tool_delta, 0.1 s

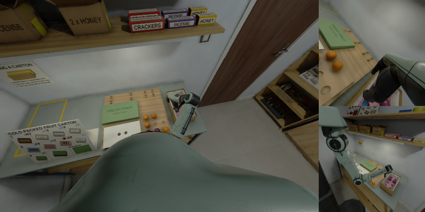R 99 724 479, -4 100 9, -57 -9 82, 37, tips 19 17 149, 19 95 150, 8 52 90, -13 48 80. Base. Head -12 57. Camera 890, 0 84 54, 100 0 0

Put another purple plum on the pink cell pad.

R550498502499502496501t500500500i500501500m500500500r500500500 B500500500 E499500
